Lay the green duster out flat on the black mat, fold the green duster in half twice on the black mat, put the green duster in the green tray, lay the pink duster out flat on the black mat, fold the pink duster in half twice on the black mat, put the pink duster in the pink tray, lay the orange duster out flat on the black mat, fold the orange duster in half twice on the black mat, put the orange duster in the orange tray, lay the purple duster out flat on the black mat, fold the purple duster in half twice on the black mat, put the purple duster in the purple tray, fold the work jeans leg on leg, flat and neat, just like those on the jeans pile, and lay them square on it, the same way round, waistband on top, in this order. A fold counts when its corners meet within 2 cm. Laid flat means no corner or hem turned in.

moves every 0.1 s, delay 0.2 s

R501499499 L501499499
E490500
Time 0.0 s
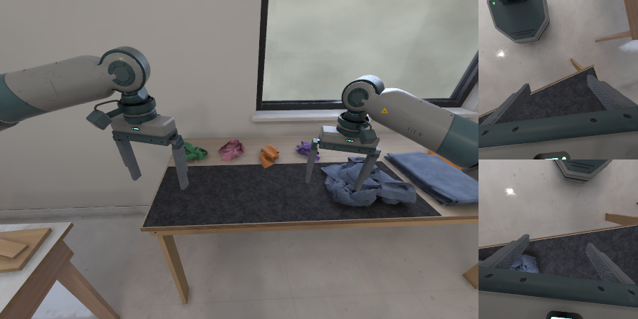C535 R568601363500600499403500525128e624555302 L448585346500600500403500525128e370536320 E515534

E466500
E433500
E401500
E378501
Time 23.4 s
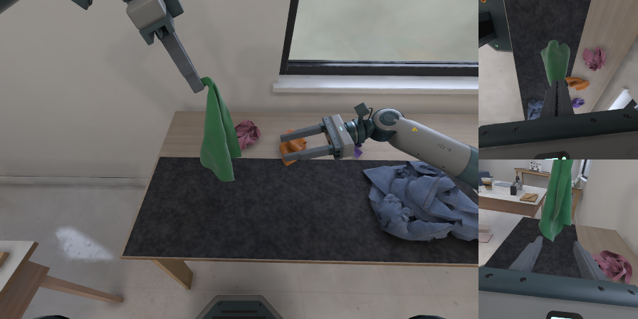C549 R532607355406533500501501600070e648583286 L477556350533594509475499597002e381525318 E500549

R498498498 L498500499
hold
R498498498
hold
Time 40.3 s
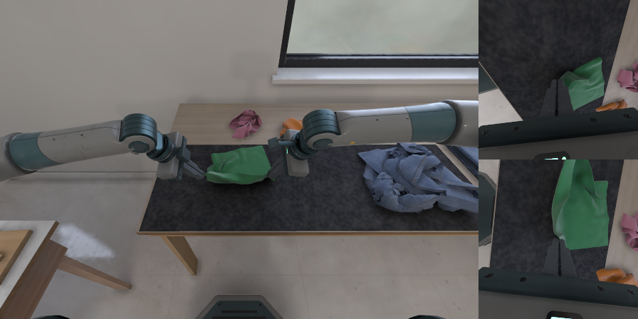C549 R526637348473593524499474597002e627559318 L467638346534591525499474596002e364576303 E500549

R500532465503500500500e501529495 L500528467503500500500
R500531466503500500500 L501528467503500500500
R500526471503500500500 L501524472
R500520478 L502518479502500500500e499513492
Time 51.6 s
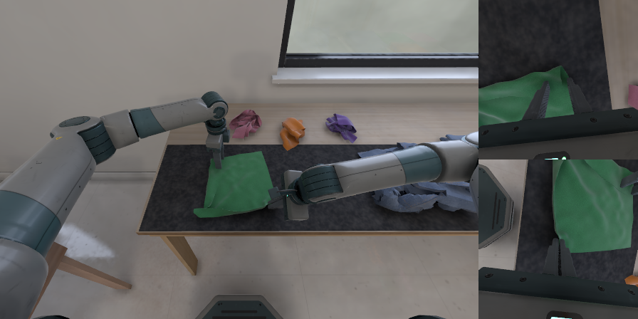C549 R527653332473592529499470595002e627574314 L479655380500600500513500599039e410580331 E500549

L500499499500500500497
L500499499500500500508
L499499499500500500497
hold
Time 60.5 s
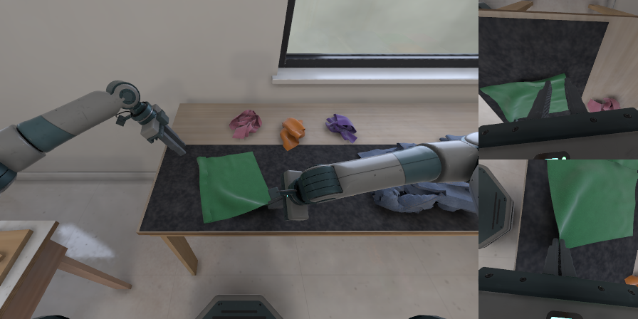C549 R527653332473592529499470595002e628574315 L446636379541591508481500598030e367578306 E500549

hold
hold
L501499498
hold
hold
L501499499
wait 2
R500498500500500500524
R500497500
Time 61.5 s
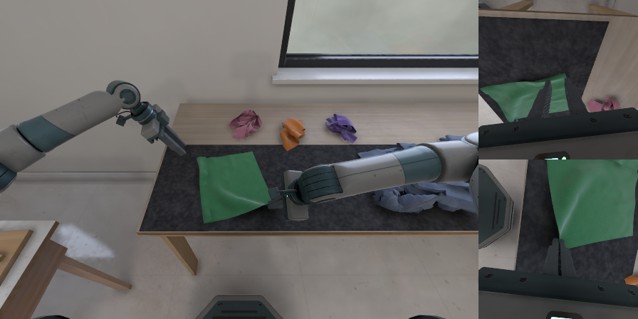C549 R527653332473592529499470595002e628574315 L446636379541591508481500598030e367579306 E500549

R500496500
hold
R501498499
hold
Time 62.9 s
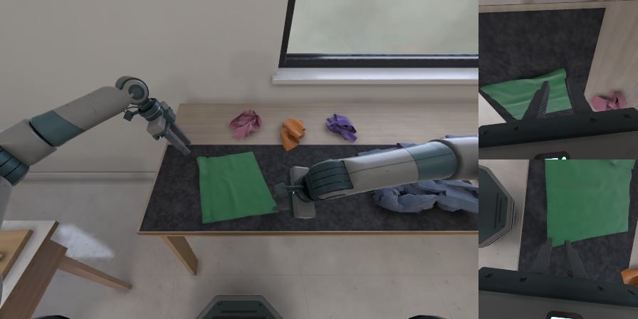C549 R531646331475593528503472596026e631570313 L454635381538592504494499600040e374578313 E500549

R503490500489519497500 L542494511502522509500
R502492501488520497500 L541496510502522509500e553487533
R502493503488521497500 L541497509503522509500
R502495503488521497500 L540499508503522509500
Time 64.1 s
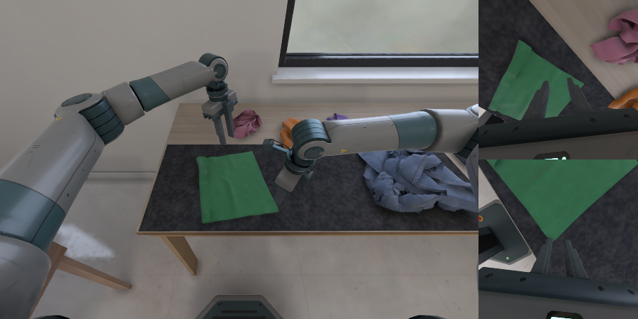C549 R533641332492600505563501578026e621563321 L490632390510599492563500578040e421568337 E500549

R495501500498524498500 L530508504504524502500e539497504
R494502500498524498500 L529510504504524502500
R494502500498523498500 L528512504504523502500
R493502500498523498500 L527514504505523503500
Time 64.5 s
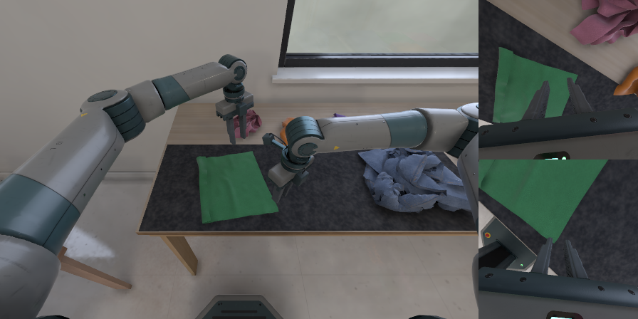C549 R532642332496600503581502559026e618565323 L500635392505600494581499559040e433567338 E500549

R493503500498524498500 L527517502505523503500
R492503500498523498500 L526518501505523502500
R493503499498519499500 L521516500504519502500
R494502499499515499500 L515512500503515501500
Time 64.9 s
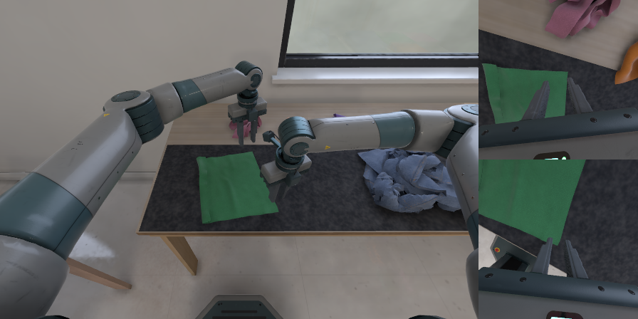C549 R530643333498600501593501536026e614567325 L509641393501600497593500536040e444569338 E500549

hold
L504503499
hold
hold
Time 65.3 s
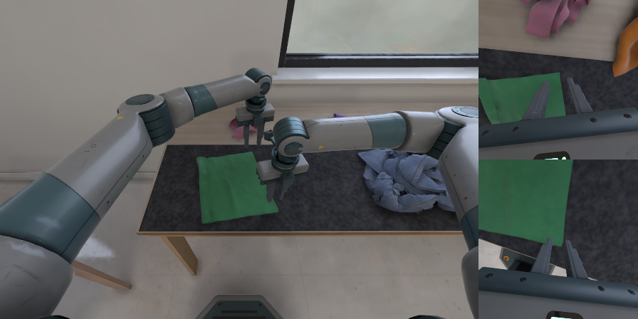C549 R529644332499600500597501524026e612569326 L513644393500600500597500524040e448570338 E500549

hold
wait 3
R498499499 L497499498
hold
hold
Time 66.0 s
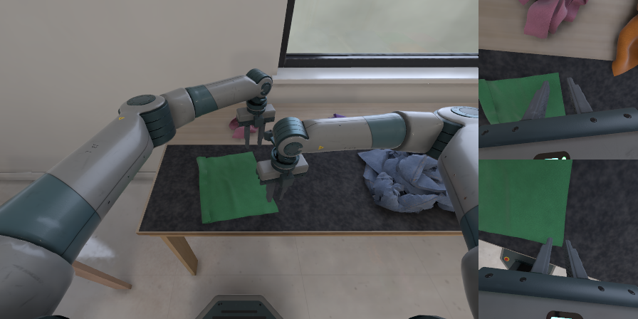C549 R529644332499600501597501524026e612569326 L513644393500600500597500524040e448570338 E500549

hold
hold
R503506497500499500506 L500506497500499500492
R507514496e507505495 L500514496500498500500
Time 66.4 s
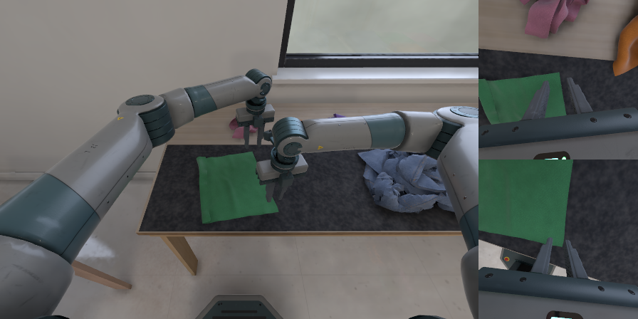C549 R529644332499600501597501524026e612569326 L513644393500600500597500524040e448570338 E500549

R510526495500497500500 L500525495500497500500
R510534495500497500500 L500530496500497500500
R506533495500497500500 L500528497
R503526497 L499522497
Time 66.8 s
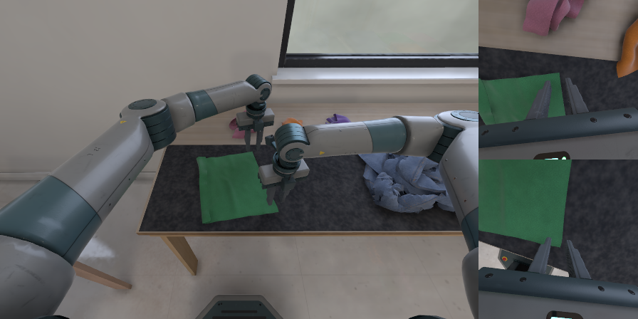C549 R531651331499600500597501526032e614572324 L513651392500600500596500526032e448574337 E500549

R500516498 L499512498
hold
L499502499
hold
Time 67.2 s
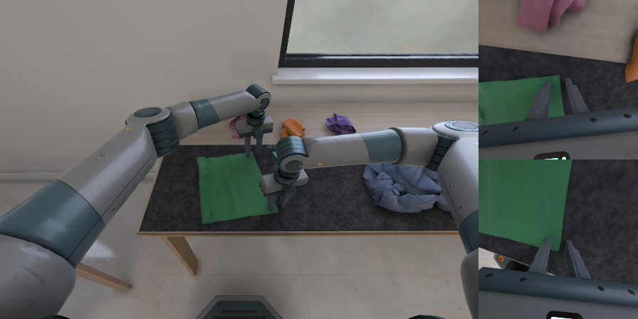C549 R532657331499600500596501528032e615576323 L513656392500600500596500527032e449577336 E500549

L499501499
hold
hold
R499504499500500499495 L499501499500500500495
hold
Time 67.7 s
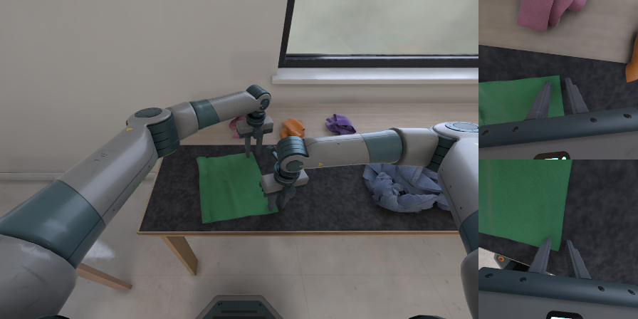C549 R532657331499600500596501528032e615576323 L513656392500600500596501527032e449577337 E500549

R500504499500500499495 L499501499500500499495
hold
R502504499500500499495 L500501499500500499495
hold
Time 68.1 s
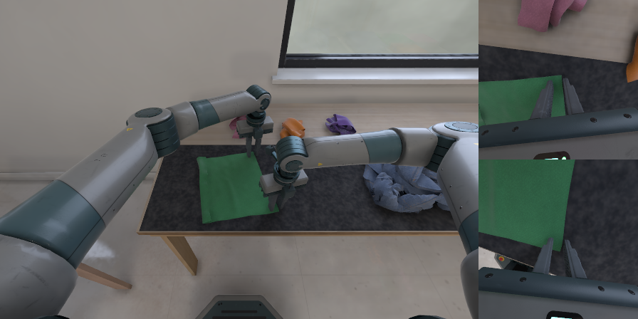C549 R532657331498600500596502528023e615576323 L513656392500600500596500527022e450578337 E500549

R502504499500500499495 L500501499500500500495
hold
R501504499500500499495 L500501499500500500496
hold
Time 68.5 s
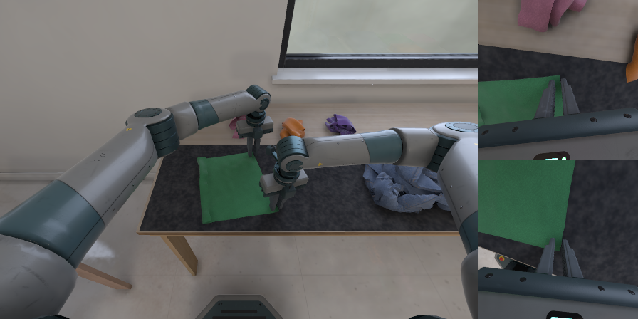C549 R532657331498600500596502528015e615576323 L513656392500600500596500527014e450578337 E500549

R501504499500500499496 L499501499500500500497
hold
R500504499500500499497 L499501499500500500497
hold
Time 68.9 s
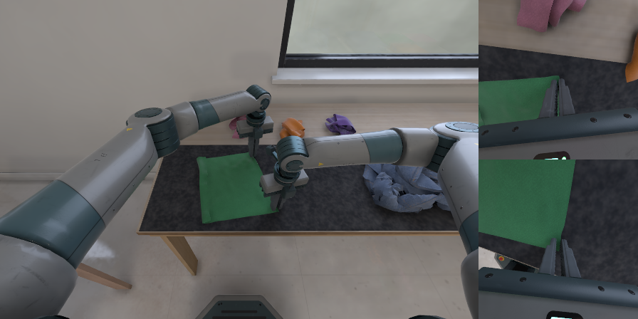C549 R532657331498600500596502528011e615576323 L513656392500600500596501527004e450578337 E500549

hold
hold
R500505500500500499497
R500505500500500499505 L499501499500500500505
R499505500500500500505
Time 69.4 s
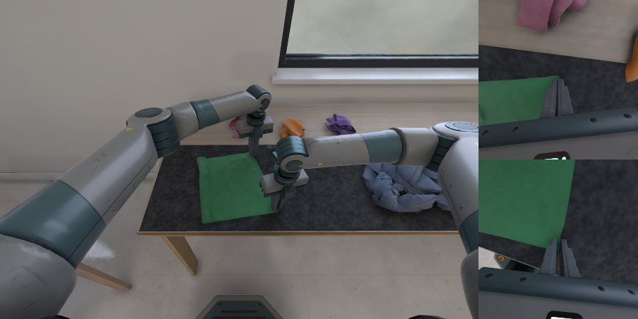C549 R532657331499600500596501528008e615576323 L513656392499600500596501527001e450578337 E500549

hold
hold
hold
hold
hold
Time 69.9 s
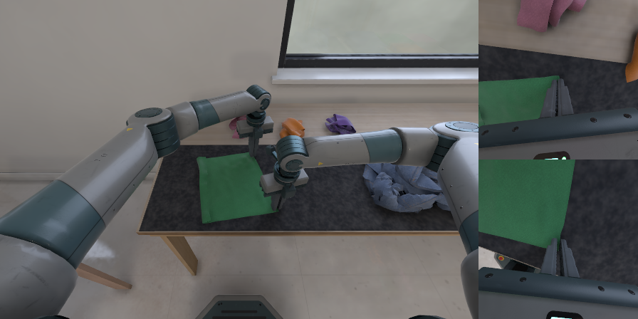C549 R532657331499600500596501528007e615576323 L513656392499600500596501527001e450578337 E500549

R499505500501500499490 L499501499500500499490
hold
hold
hold
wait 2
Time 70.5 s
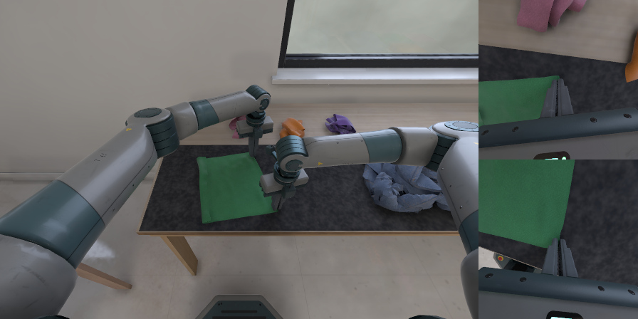C549 R532656331500600500596500528005e614576324 L513656392500600500596500527001e449578337 E500549

R498501500 L498496499
R496495499 L497491498
R494488498 L495484497
R492481498 L494478496e492486505
R492477497 L493474496
R493473497e496484506 L494473497
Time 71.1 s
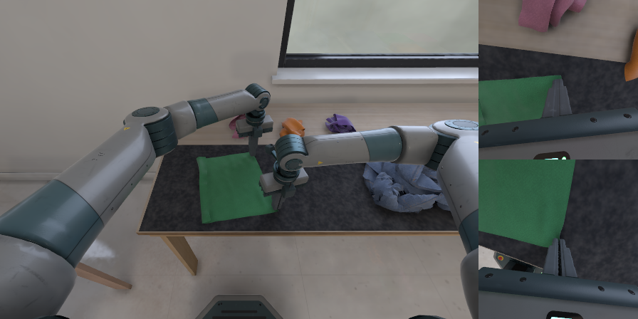C549 R531654331499600500596500528002e613574324 L512653392500600500596500527000e446576337 E500549

R494476497 L495476497
R496482497 L497482498
R498489498 L498489498
hold
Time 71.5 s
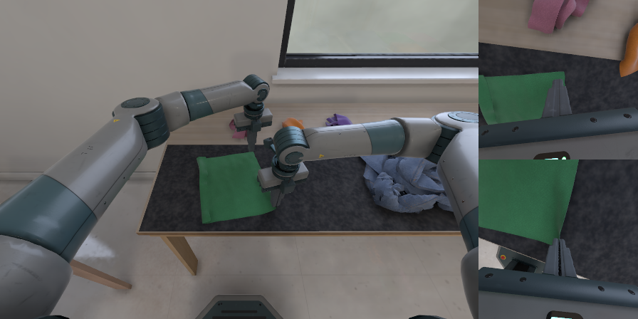C549 R530647330499600501596500528002e612570326 L511646391500600500596500527000e444571338 E500549

L499497499
R499499499
hold
hold
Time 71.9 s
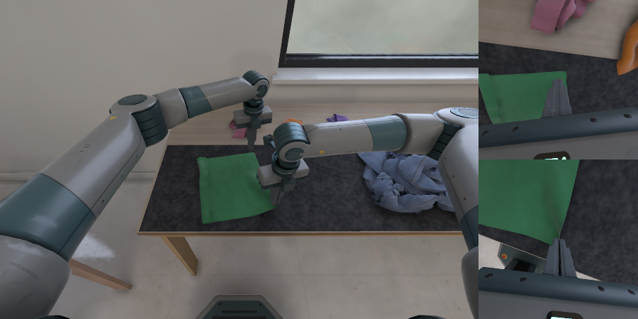C549 R529645330500600500596500528002e612569326 L511644391500600500596500527000e443570338 E500549

L502506497500500500540
L505514496500500500540
L507525496500500500540
L507531496500500500540
L504529497500500500540
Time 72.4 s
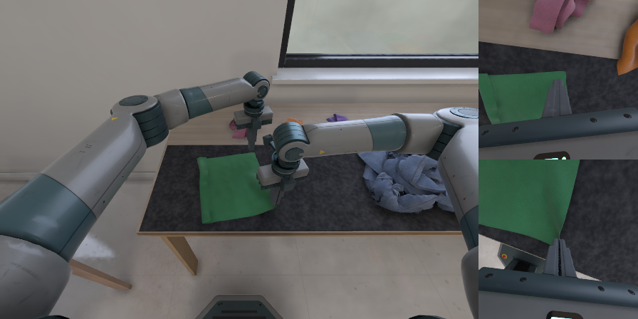C549 R529645330500600501596500528002e612569326 L512647390500600500596500527000e445572338 E500549

L501523498500500500535
L500514498
hold
hold
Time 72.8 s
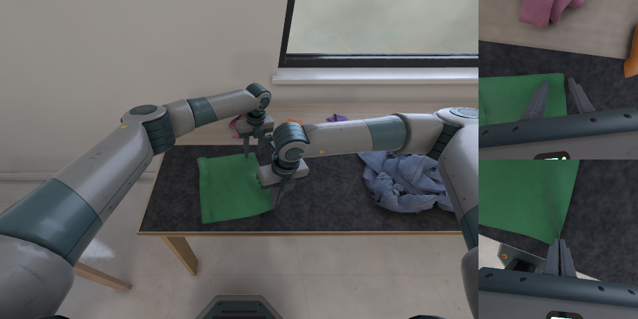C549 R529645330500600500596500528002e612569326 L513655390500600499596500527044e448577336 E500549

hold
L499501498500500500493
hold
L499501499500500500493
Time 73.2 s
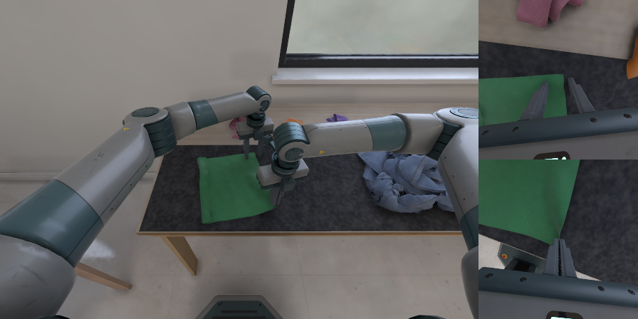C549 R529645330500600501596500528002e612569326 L513656390500600500596500527044e448577337 E500549

hold
L500501499500500499493
hold
L500501499500500499493
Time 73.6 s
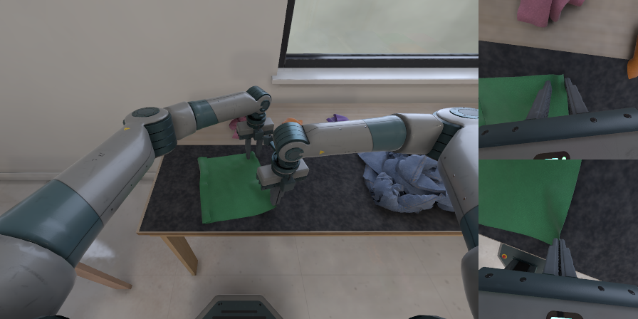C549 R529645330500600501596500528002e612569326 L513656390499600500596501527024e448577337 E500549

hold
L500501498500500500493
hold
L500501498500500500496
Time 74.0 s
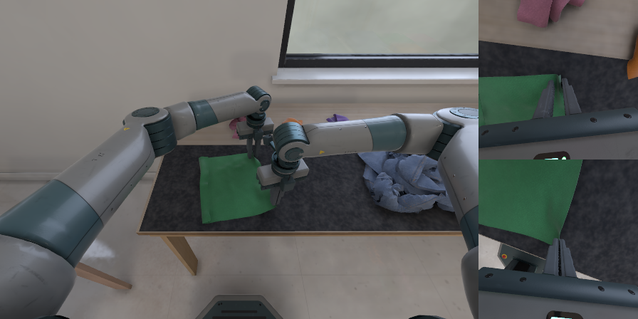C549 R529645330500600501596500528002e612569326 L513656390500600500596501527010e448577337 E500549

hold
L499501498500500499497
hold
hold
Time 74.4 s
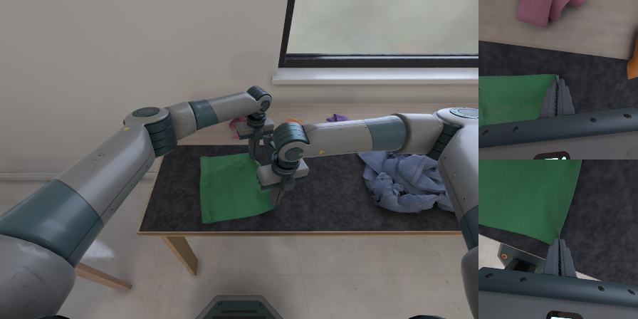C549 R529645330500600500596500528002e612569326 L513656390499600500596501527002e448577337 E500549

hold
hold
hold
L498496498
L498491498
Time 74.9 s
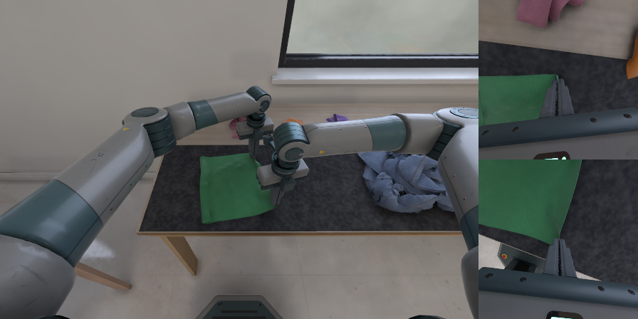C549 R529645330500600501596500528002e612569326 L513656390500600500596500527002e447577337 E500549

L497483498
L497476498
L497473497
L498474497
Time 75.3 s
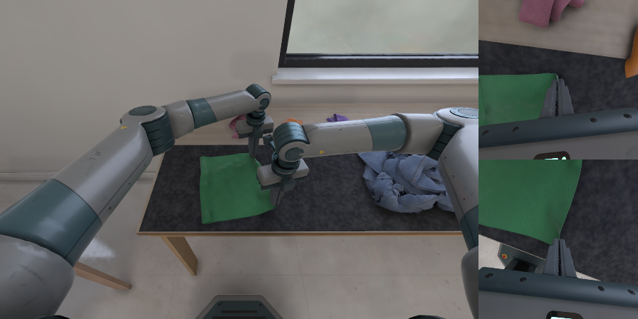C549 R529645330500600500596500528002e612569326 L513653389500600500596500527002e446576337 E500549

L498478497
L498483498
hold
hold
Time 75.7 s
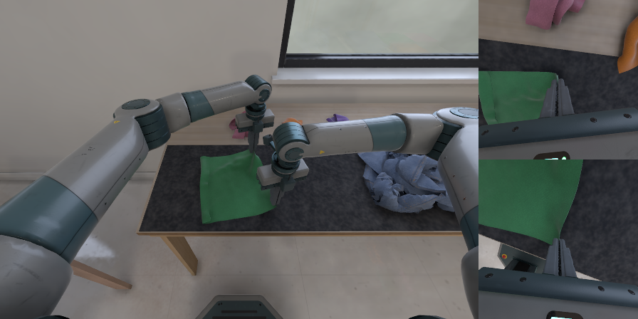C549 R529645330500600500596500528002e612569326 L513646389500600500596500527002e444572338 E500549

hold
hold
hold
R497488499500499500500 L496488498500498500500
R495476499500497500500 L491476496500497500500
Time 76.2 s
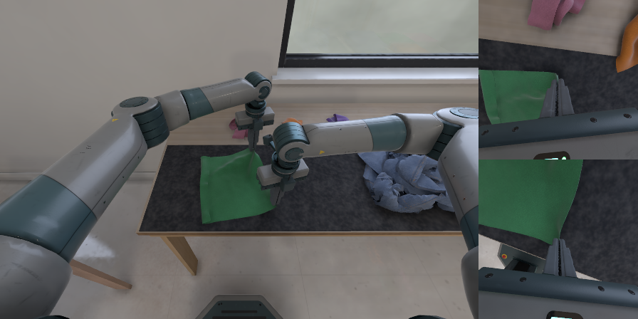C549 R529645330500600500596500528002e612569326 L512644389500600500596500527002e444571338 E500549

R493461499500495500500 L484461495500495500500e482478504
R492450499500493500500 L478452494500493500500
R493444500500492500500e497463506 L474446493500492500500
R495441501500491500500 L471444492499491500500
